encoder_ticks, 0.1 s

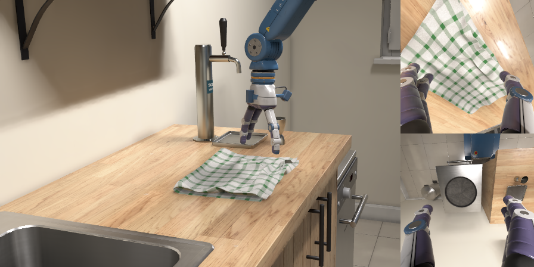R joints 165 1 84 -1 -79 -90, 533 -234 1334, 0 0 -100, 0 100 0, 126, tips 0 -75 146, 12 74 147, -12 74 147. L joints 138 40 103 -59 -39 -22, 497 429 988, 1 10 -100, -74 67 6, 126, tips 0 70 146, 12 -89 139, -12 -73 146. Torso joints 838. Camera 76 1709 1340, 40 -88 -23, -91 -41 -4
3920,2062,3009,2034,1148,1021,126,0,-75,146,12,74,147,-12,74,147,3623,2508,3220,1375,1603,1797,126,0,70,146,12,-89,139,-12,-73,146,838

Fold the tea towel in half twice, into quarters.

3920,2063,3008,2034,1147,1021,126,0,-75,146,12,74,147,-12,74,147,3587,2377,3234,1451,1671,2005,126,0,71,145,12,-89,138,-12,-72,147,838
